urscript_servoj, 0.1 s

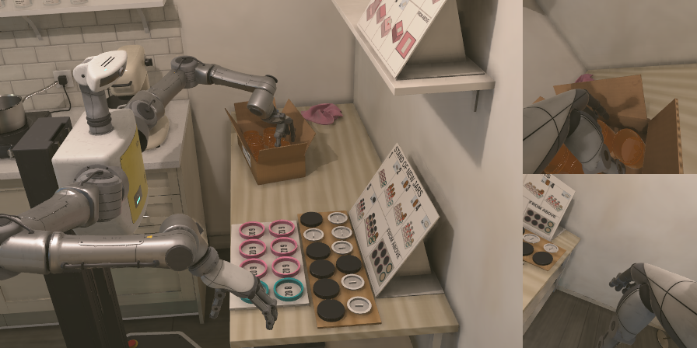R joints 83 124 -87 116 -87 48 -156, 447 -515 252, 0 0 -100, 99 -17 0, 104, tips 9 -10 133, 25 112 135, 6 113 135, -11 113 131. L joints 45 89 -46 106 -125 79 -87, 569 503 127, 8 -5 -100, -54 -84 0, 53, tips 11 -3 134, 16 -98 135, 6 -47 80, -11 -43 71. Torso joints 717. Base. Camera 539 -1391 1101, -3 86 -50, 100 1 -5
servoj([1.4451, 2.1561, -1.5216, 2.0231, -1.5221, 0.8361, -2.7212]) # right
rq_move(0) # right
set_thumb([0.009, -0.010, 0.133]) # right
set_index([0.025, 0.112, 0.135]) # right
set_middle([0.006, 0.113, 0.135]) # right
set_ring([-0.011, 0.113, 0.131]) # right
servoj([0.7804, 1.5543, -0.8071, 1.8485, -2.1748, 1.3802, -1.5203]) # left
rq_move(125) # left
set_thumb([0.011, -0.003, 0.134]) # left
set_index([0.016, -0.098, 0.135]) # left
set_middle([0.006, -0.047, 0.080]) # left
set_ring([-0.011, -0.043, 0.071]) # left
set_torso([0.717])
set_base([0.000, 0.000, 0.0000])

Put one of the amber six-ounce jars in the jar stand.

servoj([1.4452, 2.1574, -1.5222, 2.0237, -1.5212, 0.8353, -2.7223]) # right
set_middle([0.007, 0.113, 0.135]) # right
servoj([0.7682, 1.5233, -0.8158, 1.8382, -2.2184, 1.3758, -1.4713]) # left
rq_move(142) # left
set_thumb([0.011, -0.004, 0.134]) # left
set_index([0.016, -0.097, 0.135]) # left
set_middle([0.007, -0.047, 0.080]) # left
set_ring([-0.011, -0.044, 0.071]) # left
set_base([0.000, 0.000, -0.0002])
